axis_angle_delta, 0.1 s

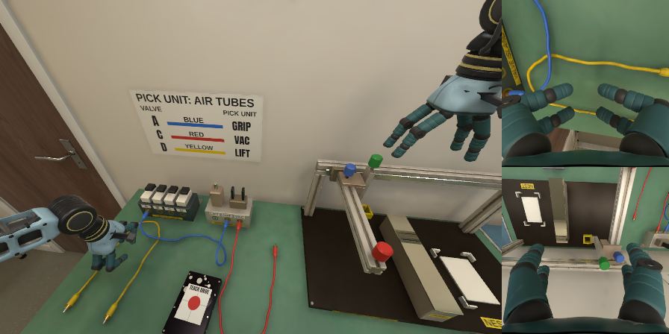R 493 -315 408, 0 0 -100, 0 100 0, 112, tips 19 -66 131, 19 66 131, -19 66 131, -19 -66 131. L 396 409 61, 15 -3 -99, -99 2 -15, 28, tips 19 22 109, 19 -22 109, -19 -22 109, -19 22 109. Base. Camera 139 9 620, 77 7 -63, 9 -100 0

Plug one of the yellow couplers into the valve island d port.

right position: 0.0 0.0 0.0; thumb: 0.0 0.0 0.0; index: 0.0 0.0 0.0; middle: 0.0 0.0 0.0; ring: 0.0 0.0 0.0
left position: -4.4 -0.9 -0.1; rotation: -0.03 0.11 0.99 32.2; gripper: 2.8; thumb: 0.0 0.0 0.0; index: 0.0 0.0 0.0; middle: 0.0 0.0 0.0; ring: 0.0 0.0 0.0
base: 0.0 0.0 0.0
